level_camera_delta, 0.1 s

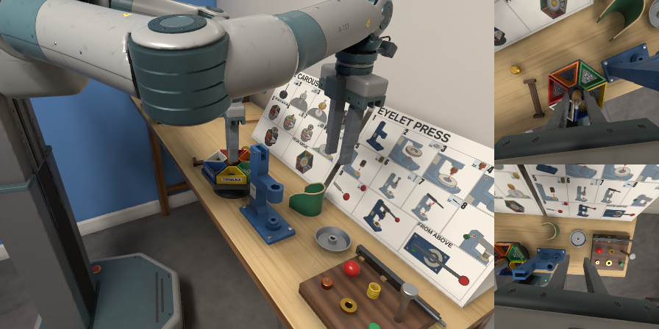R 187 316 573, 0 100 0, 40 0 -92, 35. L -39 456 816, 0 100 0, 24 0 -97, 36. Base. Camera 574, 0 52 86, 100 -1 0

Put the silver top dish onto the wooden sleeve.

R500500500 L500489499500500500500 B500500500
